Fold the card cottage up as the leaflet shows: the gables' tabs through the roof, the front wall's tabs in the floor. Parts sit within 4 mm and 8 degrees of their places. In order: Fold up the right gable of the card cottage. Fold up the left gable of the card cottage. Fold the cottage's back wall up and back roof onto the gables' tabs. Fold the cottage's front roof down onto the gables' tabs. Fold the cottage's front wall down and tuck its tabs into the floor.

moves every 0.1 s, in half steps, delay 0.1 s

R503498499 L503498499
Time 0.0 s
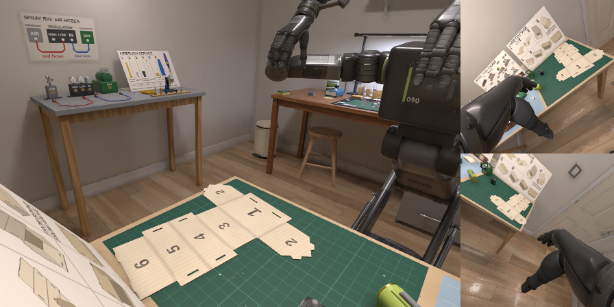C522 R545510467500600500425500433096t515488623i521606624m504606625r487607622l472604602e546516536 L586508374500600500574500567096t515512623i521394624m504394625r487393622l472396602e668492354

B503499500
B512496498
B523491497
B534487496
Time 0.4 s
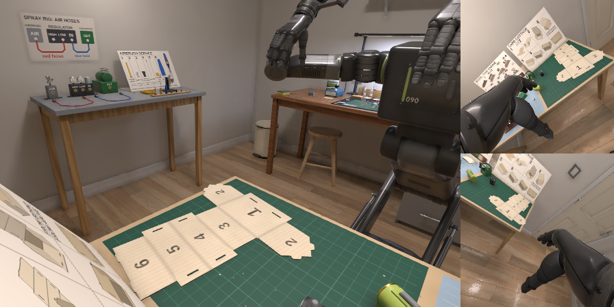C522 R544510466500600500425500434096t515488623i521606624m504606625r487607622l472604602e544516536 L585507373500600500575500567096t515512623i521394624m504394625r487393622l472396602e666492353

B544484494
B552481493
B556480493
R500498500 B556479493
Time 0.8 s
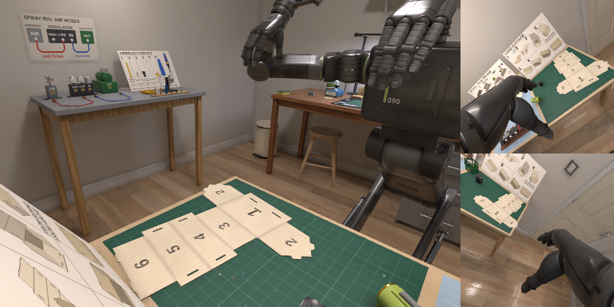C522 R525510461500600500424500435096t515488623i521606624m504606625r487607622l472604602e527516531 L565508367500600500576500565096t515512623i521394624m504394625r487393622l472396602e646492346

B555479492
B553480493
B548483494
B540486495
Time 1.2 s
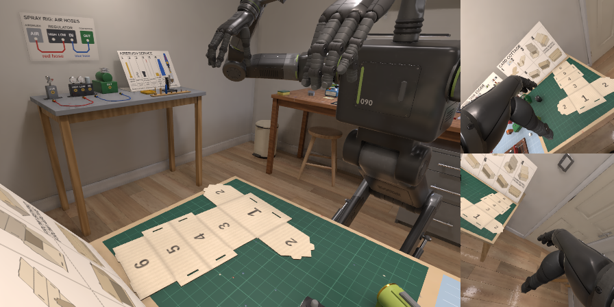C522 R497510454500600500423500437096t515488623i521606624m504606625r487607622l472604602e505516525 L535508360500600500577500563096t515512623i521394624m504394625r487393622l472396602e619492338

B531489496
B520493497
hold
hold
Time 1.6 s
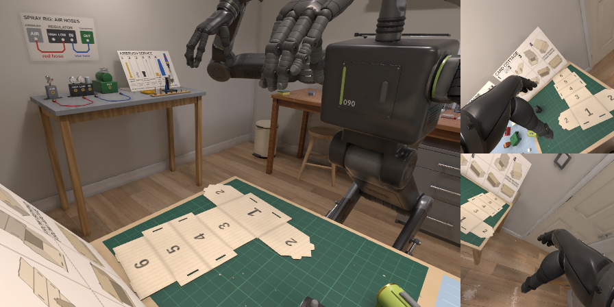C522 R485510451501600500422500437096t515488623i521606624m504606625r487607622l472604602e491516521 L522508356500600500578500563096t515512623i521394624m504394625r487393622l472396602e604492333

hold
hold
hold
hold
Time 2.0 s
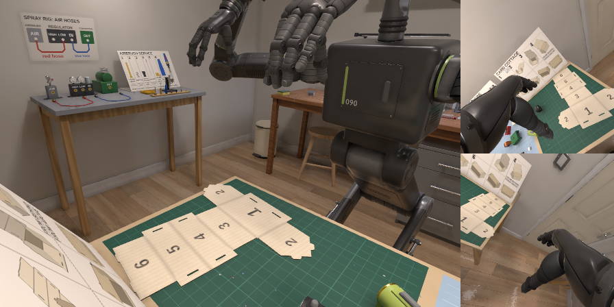C522 R487510452500600500422500438096t515488623i521606624m504606625r487607622l472604602e492516521 L523508357500600500578500563096t515512623i521394624m504394625r487393622l472396602e603492333

hold
hold
hold
hold
